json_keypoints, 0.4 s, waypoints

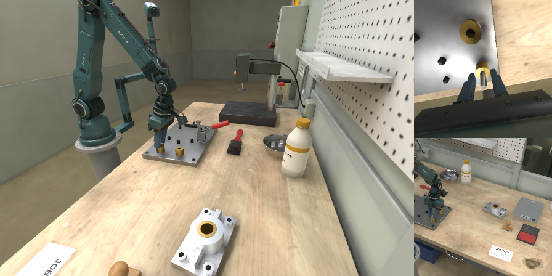R 291 0 60, -24 0 -97, 0 -100 0, 32. Camera 653 -563 413, -26 85 -47, 96 29 -2
{"arm": {"points": [320.6, 0.2, 176.0, 291.3, 26.3, 59.6, 291.4, -25.9, 59.6]}}

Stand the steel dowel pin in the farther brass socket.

{"arm": {"points": [321.6, 2.5, 223.1, 295.0, 28.3, 106.1, 295.0, -23.8, 106.2]}}
